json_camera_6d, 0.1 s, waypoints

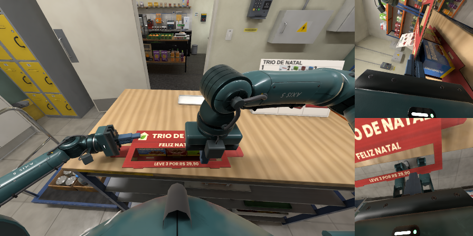R 74 111 324, 1 75 66, 100 -1 0, 0. L -149 71 440, 98 -13 17, 1 82 58, 2. Base. Head 0 41. Camera 447, 0 -75 -66
{"right": {"position": [0.074, 0.111, 0.324], "rotation": [-0.007, -0.662, 0.749, 1.000, -0.009, 0.001], "gripper": 0.000}, "left": {"position": [-0.149, 0.071, 0.440], "rotation": [0.214, 0.565, -0.797, 0.005, 0.815, 0.579], "gripper": 0.002}, "base": [0.000, 0.000, 0.000], "head": [-0.001, 0.721]}

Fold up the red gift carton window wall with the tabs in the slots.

{"right": {"position": [0.070, 0.112, 0.325], "rotation": [-0.008, -0.662, 0.749, 1.000, -0.007, 0.005], "gripper": 0.000}, "left": {"position": [-0.149, 0.072, 0.441], "rotation": [0.213, 0.561, -0.800, 0.004, 0.818, 0.575], "gripper": 0.000}, "base": [0.000, 0.000, 0.000], "head": [-0.004, 0.720]}
